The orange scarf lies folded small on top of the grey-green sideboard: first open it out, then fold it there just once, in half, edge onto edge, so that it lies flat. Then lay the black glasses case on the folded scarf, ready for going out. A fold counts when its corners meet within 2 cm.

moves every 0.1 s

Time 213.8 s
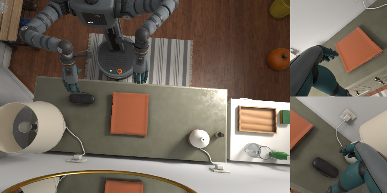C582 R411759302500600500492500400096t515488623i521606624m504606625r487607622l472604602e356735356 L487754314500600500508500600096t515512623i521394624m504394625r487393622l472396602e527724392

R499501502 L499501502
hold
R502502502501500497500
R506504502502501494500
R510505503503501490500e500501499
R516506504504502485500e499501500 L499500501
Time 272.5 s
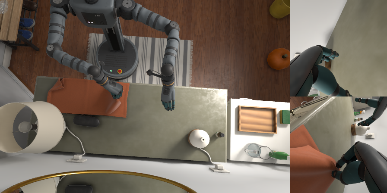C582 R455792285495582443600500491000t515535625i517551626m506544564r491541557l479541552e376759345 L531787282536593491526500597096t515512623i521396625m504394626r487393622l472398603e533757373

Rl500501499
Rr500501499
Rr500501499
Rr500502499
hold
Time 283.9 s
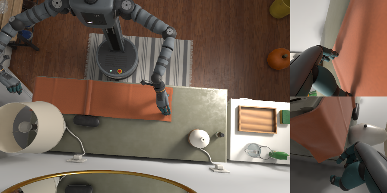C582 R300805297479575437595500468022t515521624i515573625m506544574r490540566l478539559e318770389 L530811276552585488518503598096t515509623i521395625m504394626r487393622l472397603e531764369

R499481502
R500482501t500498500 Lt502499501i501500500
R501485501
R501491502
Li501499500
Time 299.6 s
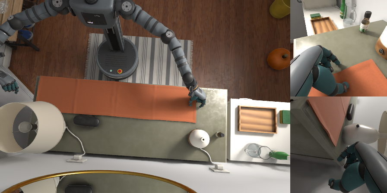C582 R299796297479574437595500468031t515515625i515578625m506544574r490540566l478539559e318767389 L576812274488581443401496515030t515485624i515422625m506456574r490460566l479461560e529768367

L498504502t500497500i500503500
L497503502t500496500i500504500r500500499
L497503502501500501500t500490499i500510499m500500498r500500497l500500498
L496503502t501484497i501517497m500500497l500500497
L496503502t501483496i501518496m500500497r500500497
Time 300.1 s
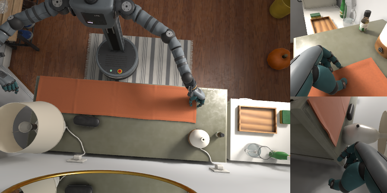C582 R299796297479574437595500468031t515515625i515578625m506544574r490540566l478539559e318767388 L574812274487581443401495515012t516472623i516434624m506456572r490460564l479461557e530768368

L497502502t501482496i502517496m500500497r500500497l501500497
L497501502t500491499i501507499m500500497r500500497
L497500502t500498501i500501501m500500497r500500497l501499498
L497500503t499499501i499501501m500500497r500500497l500500498
L496500502t499498500i499503500m500500497l500500498
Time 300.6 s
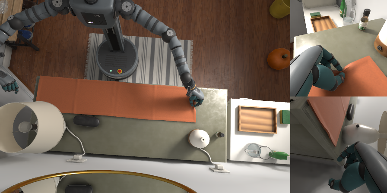C582 R299796297479574437595500468031t515515625i515578625m506544574r490540566l478539559e318767389 L573812275487581443401495515000t516462622i517444623m506456567r490460559l479461554e530768369

L496501502t500496499i500504499m500500497r500499497l500500498
L496501502t500496499i501505499m500500497l500499498
L497501502t500494499i501505499m500499498
L497501501t500493498i501507498m500499498r499499499l500499499e499496498
L497501502t500491497i501509497m500499499l500499499
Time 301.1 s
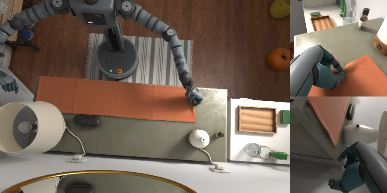C582 R299796297479574437595500468031t515515625i515578625m506544574r490540566l478539559e318767389 L571812275487581443401495515000t516461622i517445623m506455563r490459557l479459551e531767370

L496500502t500489496i501511496r499499499
L496500502t501488496i502512496r500499499
L497500501t501487495i502512495r500498499l500499500
L497501501t501486495i502513495
Lt501485494i503514494
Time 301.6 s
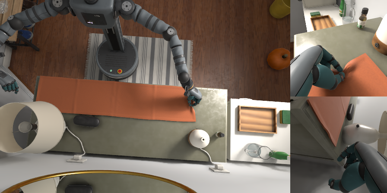C582 R299796297479574437595500468031t515515625i515578625m506544574r490540566l478539559e318768389 L570812275487581443401495515000t516461623i516446624m507455563r490457556l478458551e532767371

L499499502
L499491502500500498500t501484494i503515494
L499482501500500496500
L501472501499500495500t500483493i501516493
L503465501499500493500t500482493i500517492
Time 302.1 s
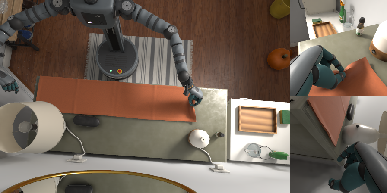C582 R299796297479574437595500468031t515515625i515578625m506544574r490540566l478539559e318767389 L570802275493582443401502515000t518461623i519446624m506455563r490457556l478458551e532765373

L503466501499500492500
L502472501499500492500
L502484501i501518492
Lt500482492
hold
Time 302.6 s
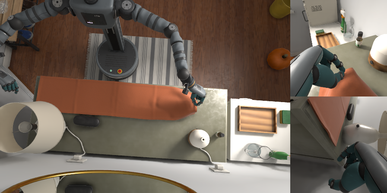C582 R299796297479574437595500468031t515515625i515578625m506544574r490540566l478539559e318768389 L571792275500582442402510515000t515456622i524451623m506455563r490457556l478458551e533762373

hold
Li496511494
Lt505491497i497508496
hold
Lt504509506i496492505m500501512r500503510l501503509
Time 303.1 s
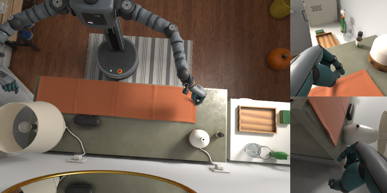C582 R300796297479574437595500468031t515515625i515578625m506544574r490540566l478539559e318767389 L571792275500582442402510515000t511449619i521455622m506455563r490457556l478458551e533762373

L500501502t504518505i495485504
L500503501i496486503
L501506501500500501500l500500502
L501508501500500502500t502508501i498492500r500500501
L501510500500500502500t501505501
